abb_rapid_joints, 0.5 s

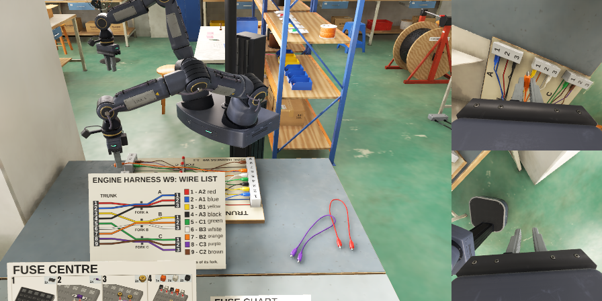R joints 16 2 -26 94 -15 71 -54, 303 -505 330, 0 0 -100, 26 -97 0, 23. L joints -8 67 19 49 -38 75 2, 629 49 174, -1 0 -100, -48 -88 0, 11. Torso joints 588. Base. Camera 1117 1070 878, -61 -59 -52, -69 72 0
T_ROB_R: MoveAbsJ [16.3,1.7,-25.7,94.2,-14.5,71.0,-54.0], vmax, fine, tool0;
T_ROB_R: g_MoveTo 23.5;
T_ROB_L: MoveAbsJ [-8.4,67.2,19.1,49.3,-38.2,75.4,1.9], vmax, fine, tool0;
T_ROB_L: g_MoveTo 11.5;
Set_torso [588.0];
Set_base [0.0,0.0,0.0];

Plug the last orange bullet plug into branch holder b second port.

T_ROB_R: MoveAbsJ [16.3,1.6,-25.7,94.2,-14.5,71.1,-54.0], vmax, fine, tool0;
T_ROB_L: MoveAbsJ [-7.0,76.4,19.1,44.8,-41.1,70.3,1.4], vmax, fine, tool0;
T_ROB_L: g_MoveTo 0.4;
